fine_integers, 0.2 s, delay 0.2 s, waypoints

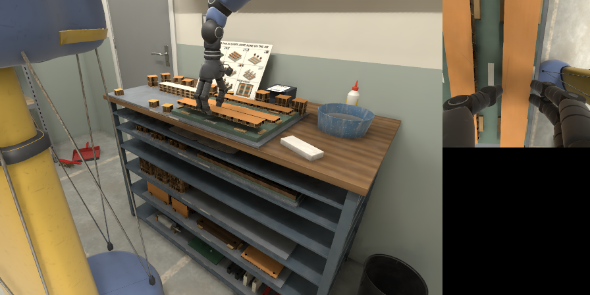R 412 -398 959, -1 0 -100, -92 39 1, 50, tips 0 -37 176, 15 36 178, -15 36 178. Base. Camera -479 -688 1267, 85 24 -46, 28 -96 1
41205,-39795,95880,17393,-26115,-99,5039,0,-3715,17597,1517,3583,17772,-1517,3564,17771,0,0,0

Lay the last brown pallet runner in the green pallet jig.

41185,-39489,95098,17084,-25905,-1894,3513,0,-2093,17187,1517,2284,17473,-1517,2261,17472,-6,2,4
